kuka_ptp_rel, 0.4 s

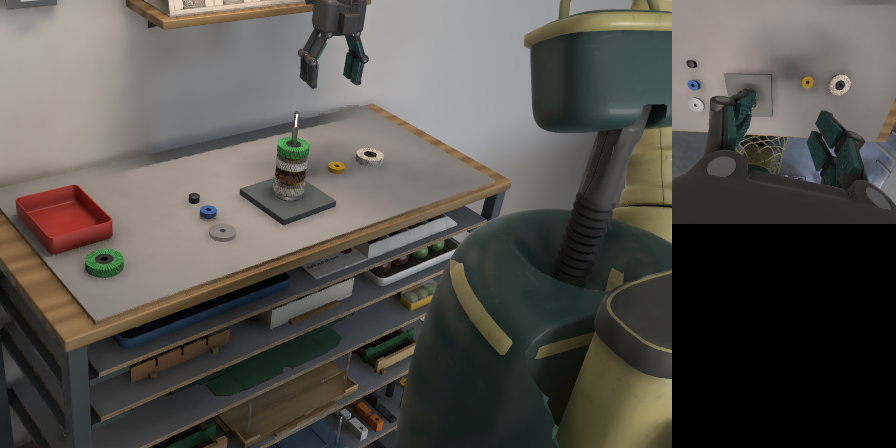R joints 147 16 45 89 -35 -78 44, 725 -25 232, 0 0 -100, 0 -100 0, 78. Torso joints 455. Camera -475 659 756, 73 -45 -52, -46 -88 12

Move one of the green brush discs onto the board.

PTP_REL {A1 1.22, A2 -4.14, A3 2.82, A4 2.37, A5 2.55, A6 2.20, A7 5.21}
